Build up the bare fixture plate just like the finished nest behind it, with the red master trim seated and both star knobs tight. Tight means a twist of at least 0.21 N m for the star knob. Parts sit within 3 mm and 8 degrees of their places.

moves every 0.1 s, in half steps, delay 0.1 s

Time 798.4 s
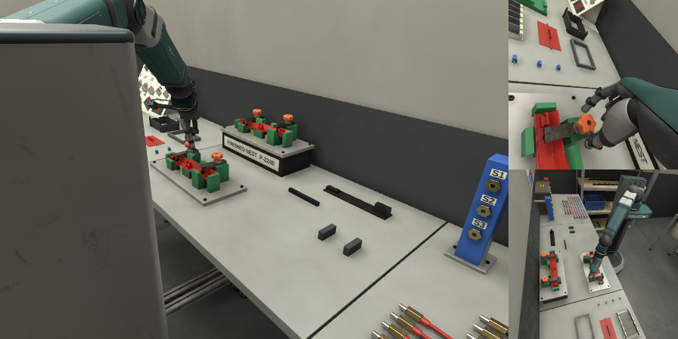C524 R448591506500600499511501599010t496528625i533562625m507544572e439496399

Rt506510500i495491498
Rt509507500
Ri496495499
Rt508502500i496496499
Rt508502500i494497499
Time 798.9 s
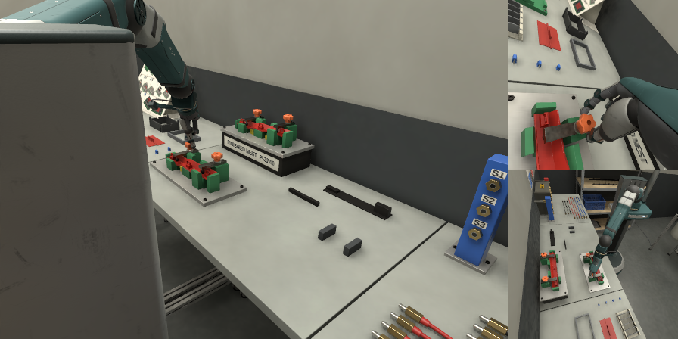C524 R448591506500600500511500599004t501532625i530560625m507544572e439496399

Rt510501499i493497498
Rt511502499i492497498
Rt512503499i492496498
Rt511504499i492496498
Rt510506498i494495498
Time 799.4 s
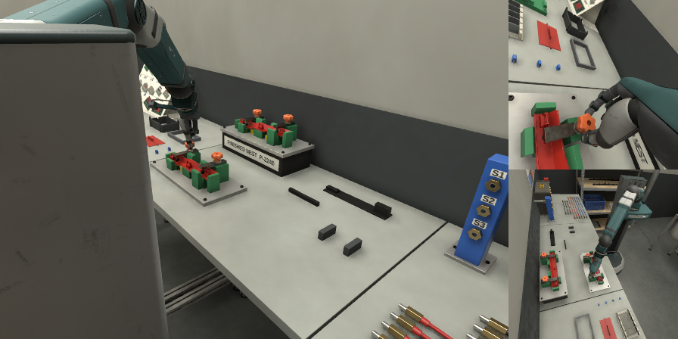C524 R448591506500600500511500599013t510526625i519565625m507544572e439496399

Rt507498500i496502500
Rt504496500i498504500
Rt503494500i499506500
Rt499496500i501505500
Rt491498500i508502500
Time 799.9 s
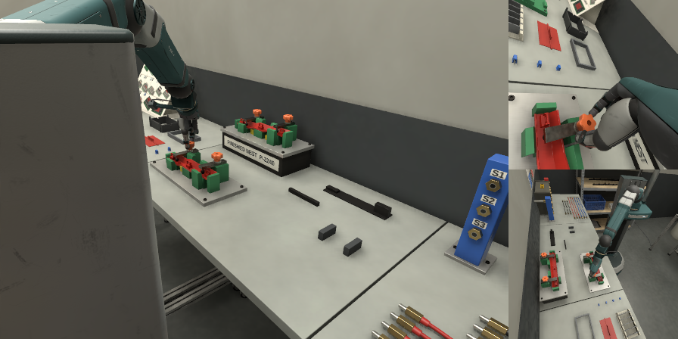C524 R448591506500600500511500599021t517521625i515570625m507544572e439496399

Rt484504500i515496500
Rt482508500i517492500
Rt488510500i511491500
Rt497510499i503491499
Rt504510500i496491499
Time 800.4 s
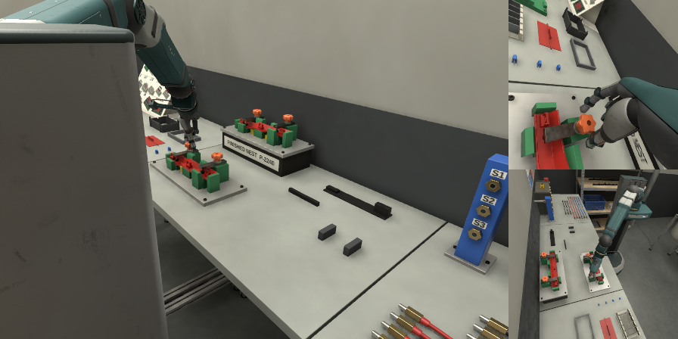C524 R448591506500600499511501599008t497529625i533562625m507544572e439496399

Rt507509500i494491499
Rt507504500i495495499
Rt507503500
Rt508502500i494497498
Rt509502499i493497498
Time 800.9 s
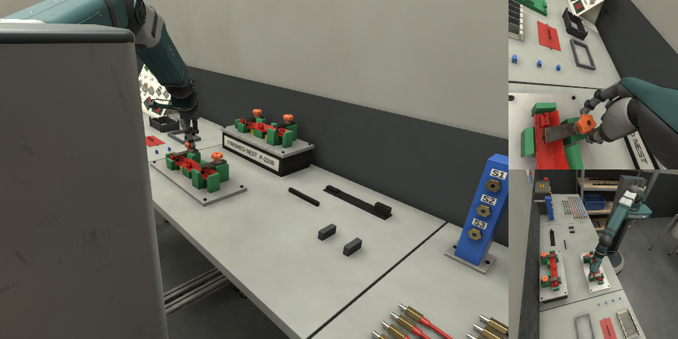C524 R448591506500600500511500599005t501531625i529560625m507544572e439496399

Rt511502499i492497498
Rt511503499i492497498
R502500499t512504499i493496498
Rt511505498i494495498
Rt509506498
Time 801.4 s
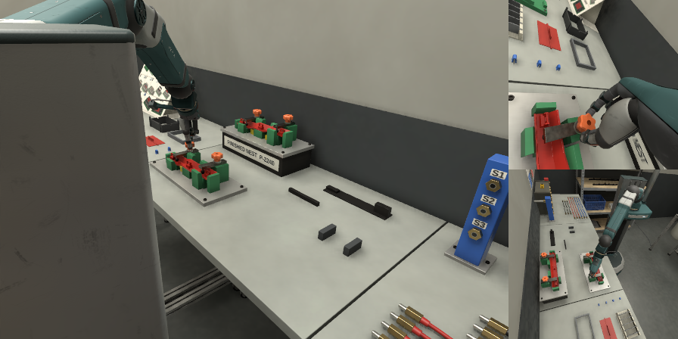C524 R448591506500600500511500599013t512526625i518565625m507544572e439496399

Rt504497500i497503500
Rt503495500i498506500
Rt501494500
Rt495496500i505504500
Rt486501500i513499500
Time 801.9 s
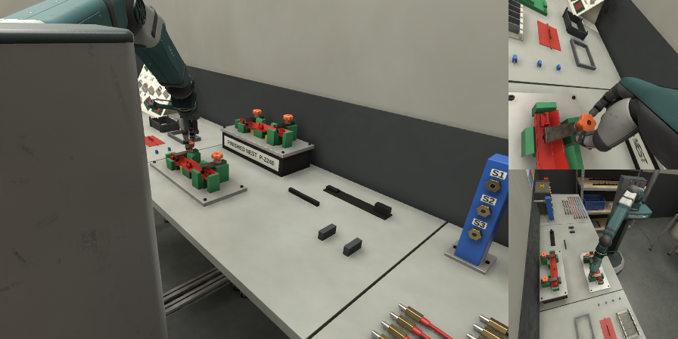C524 R448591506500600499511501599022t514520625i517571625m507544572e439496399

Rt481507500i517494500
Rt484509499i514492500
Rt493510500i506491500
Rt502510500i499491499
Rt507510500i495490498
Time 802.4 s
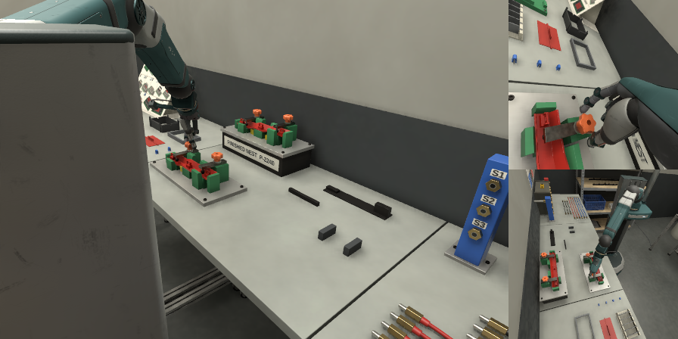C524 R448591506500600499511501599006t497531625i533561625m507544572e439496399

Rt508506501i495493499
Rt507503500i495495499
Rt508502500i495496498
Rt509502499i494497498
Rt510502499i493497498
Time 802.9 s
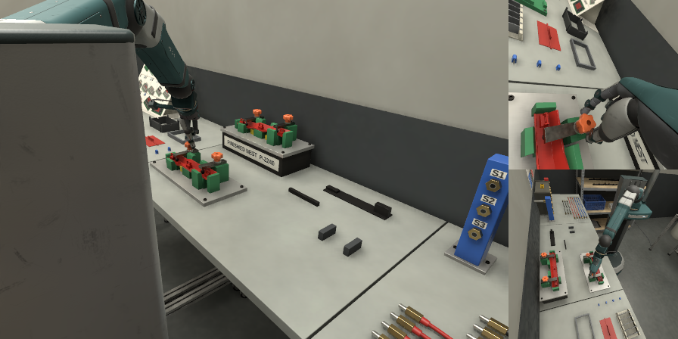C524 R448591506500600500511500599006t502531625i529561625m507544572e439496399

Rt511502499i491497498
Rt511503499i491496498
Rt511505498i492495498
Rt510506498
Rt506498500i497502500
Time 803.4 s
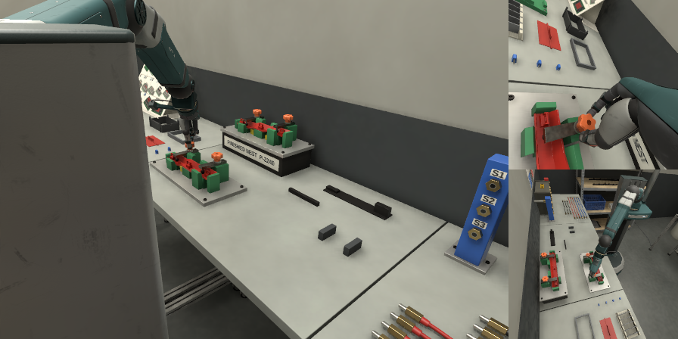C524 R448591506500600499511501599013t513526625i516565625m507544572e439496399

Rt504496500i499505500
Rt502494500i499506500
R500500500t497496500i502504500
Rt489499500i509501500
Rt483505500i516495500
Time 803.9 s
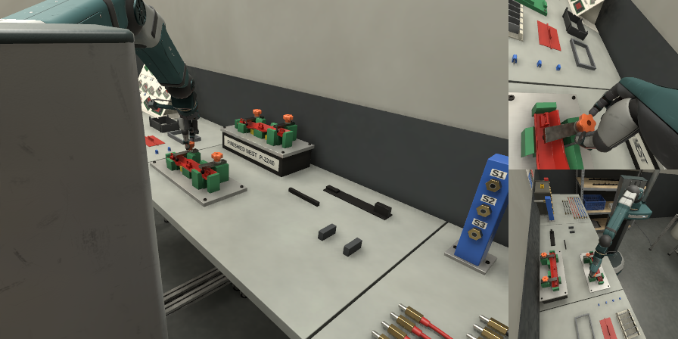C524 R448591506500600499511501599022t513520625i518571625m507544572e439496399

Rt482509500i516492500
Rt490509500i510491500
Rt499509500i502491499
Rt506510500i496491499
Rt507509500i494492499
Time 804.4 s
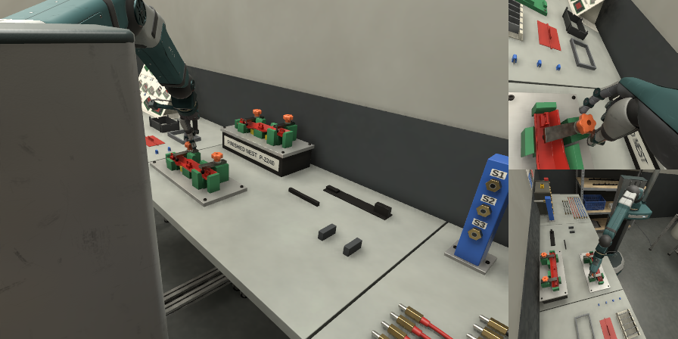C524 R448591506500600499511501599004t499532625i532559625m507544572e439496399

Rt507504500i495495499
Rt507503500i495496498
Rt508502500i494497498
Rt509502499i493497498
Rt511502499i492497498
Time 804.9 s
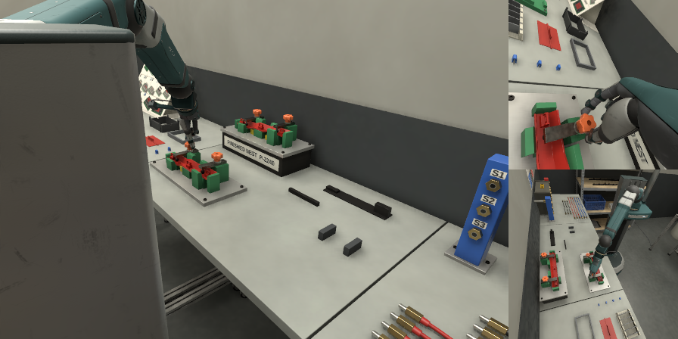C524 R448591506500600500511500599008t503530625i527562625m507544572e439496399

Rt512503498i492496498
Rt511504498i492496498
Rt510506498
Rt508507499i497494499
Rt504497500i498503500
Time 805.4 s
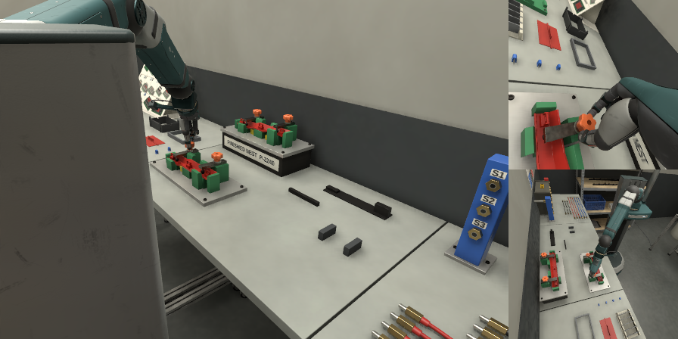C524 R448591506500600500511500599014t515526625i516565625m507544572e440496399

Rt502494500i498506500
Rt500494500i500506500
Rt493497500i506503500
Rt485502500i514498500
Rt481508500i517493500
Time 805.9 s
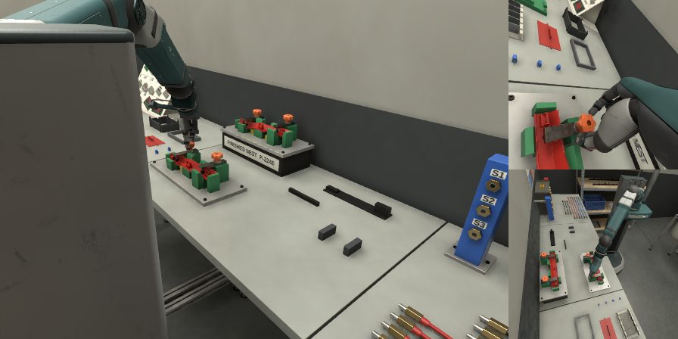C524 R448591506500600500511500599021t510520625i521570625m507544572e439496399

Rt486510500i512492500
Rt495510500i504491500
Rt504510500i498491499
Rt507509500i495491498
Rt507505500
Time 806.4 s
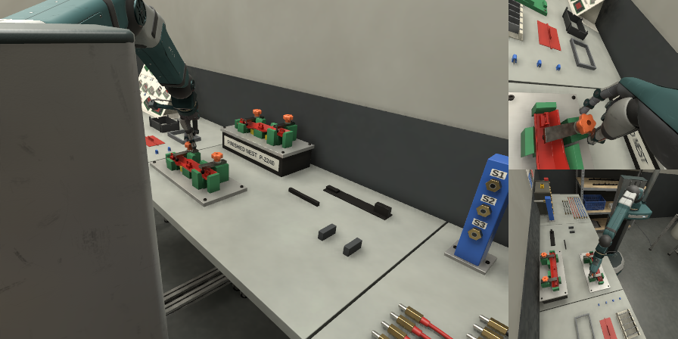C524 R448591506500600499511501599003t499533625i531559625m507544572e439496399

Rt507503500i495495498
Rt508502500i494496498
Rt509501499i493497498
Rt510502499i492497498
Rt511502499i492497498
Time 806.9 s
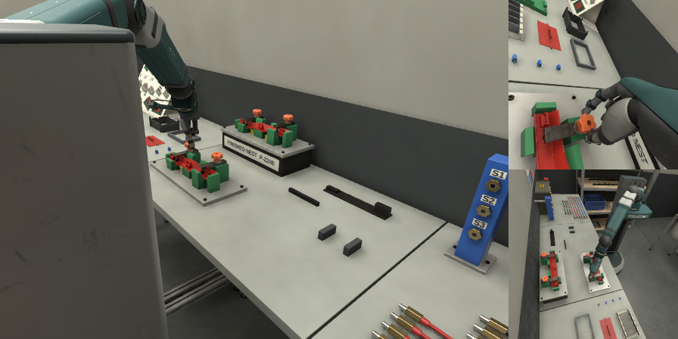C524 R448591506500600499511501599009t504529625i525563625m507544572e439496399

Rt512504499i493496498
Rt511505499i493495499
Rt510506499
Rt505498500i497502500
Rt503495500i499505500
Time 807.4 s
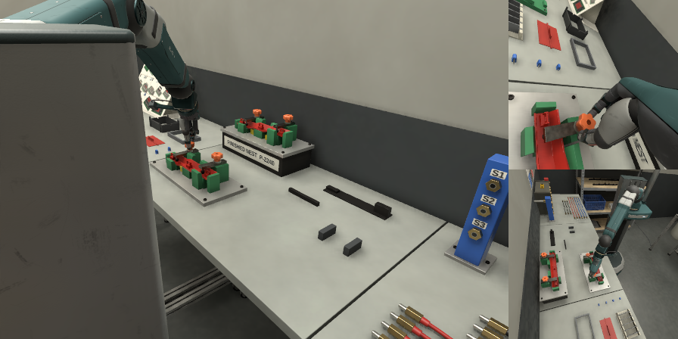C524 R448591506500600500511500599014t515526625i515566625m507544572e440496399

Rt502494500i499506500
Rt496496500i503504500
Rt488500500i511500500
Rt482506500i517494500
Rt483509499i515492500
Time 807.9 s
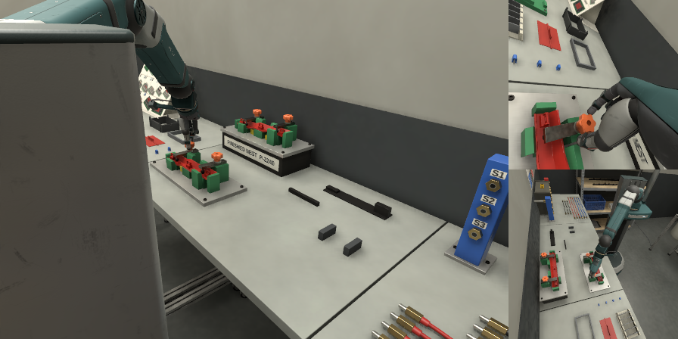C524 R448591506500600499511500599020t505522625i525569626m507544572e439496399

Rt491509499i508491499
Rt500509500i500491499
Rt506510500i495491498
Rt508507501i495493499
Rt507504500
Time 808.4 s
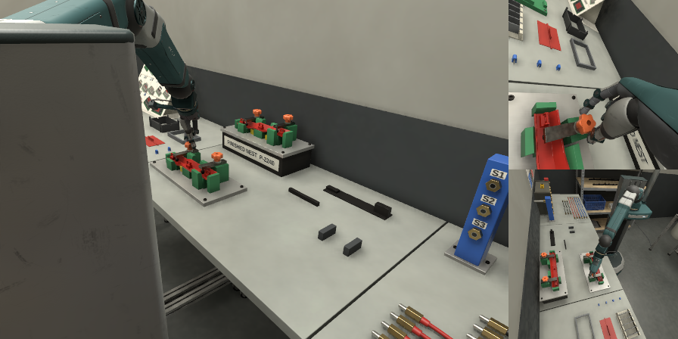C524 R448591506500600499511501599003t499533625i531559625m507544572e439496399

Rt507503500i495496499
Rt509502499i494497498
Rt510502499i492497498
Rt511502499i492497498
Rt512503499i492496498
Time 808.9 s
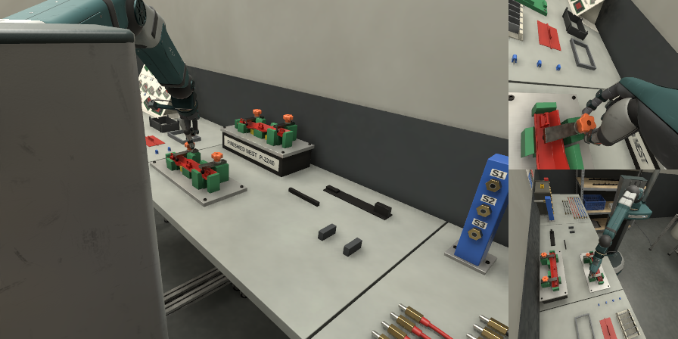C524 R448591506500600500511500599010t506528625i524563625m507544572e439496399

Rt511505498i492495498
Rt510506498
Rt506498500i496502500
Rt504496500i498504500
Rt503495500i499506500
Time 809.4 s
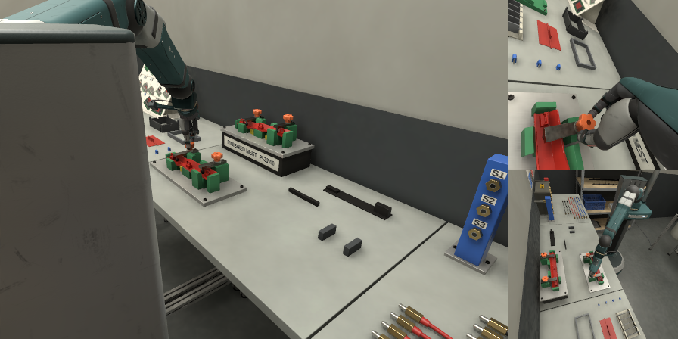C524 R448591506500600500511500599016t516524625i515567625m507544572e439496399

R500500500t499496500i501505500
Rt491498500i508502500
Rt483503500i515497500
Rt481508500i517492500
Rt488510500i511491500
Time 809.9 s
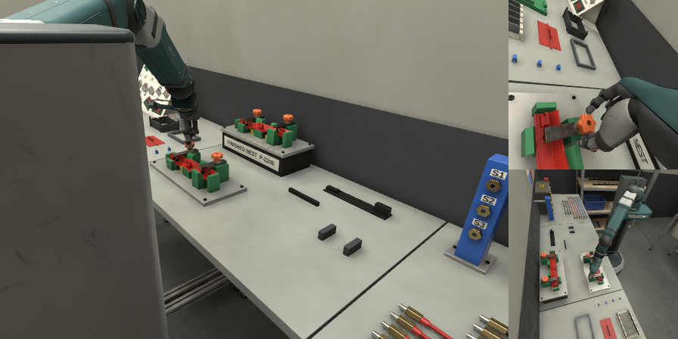C524 R448591506500600499511501599015t498524625i531566626m507544572e439496399

Rt497510500i503491500
Rt505510500i497491499
Rt507509500i494491498
Rt507505500i495494498
Rt507503500i495496498
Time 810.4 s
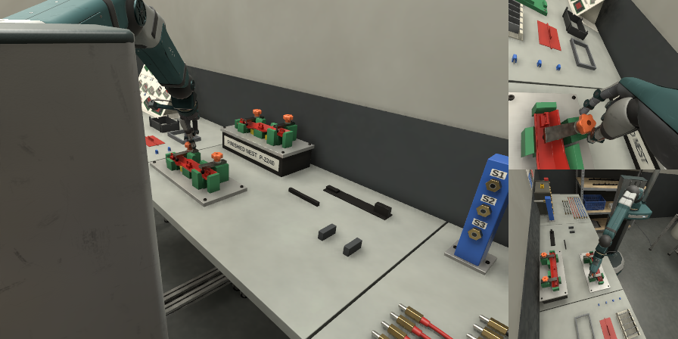C524 R448591506500600499511501599003t499533625i531559625m507544572e439496399

Rt509502500i495497498
Rt510502499i494497498
Rt511502499i493497498
Rt511503499i491497498
Rt511504499i491496498
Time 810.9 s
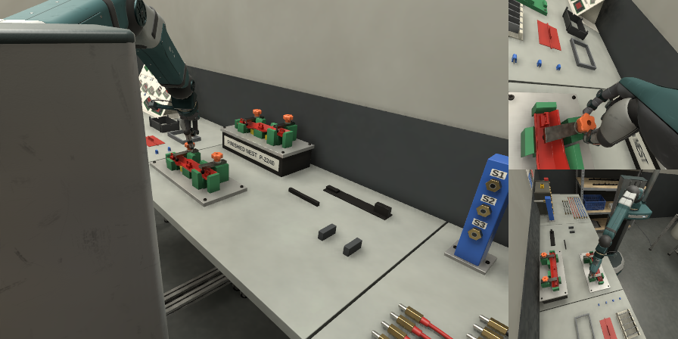C524 R448591506500600499511501599011t507528625i523564625m507544572e439497399

Rt511505498i493495498
Ri496494499
Rt505497500i498503501
Rt503495500i499506500
Rt501495500
